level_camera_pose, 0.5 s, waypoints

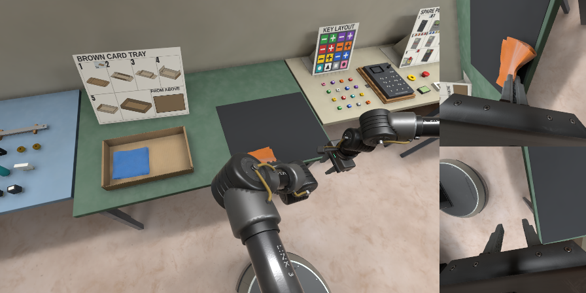R 460 745 329, 0 100 0, -20 0 98, 40. L 222 773 334, -17 70 69, 17 71 -68, 3. Base. Camera 1606, 4 88 48, 100 -4 0
R615686332500600500480500598040 L555693333483570569517571432003 B500500500

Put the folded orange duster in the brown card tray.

L551670345495598520523520405003
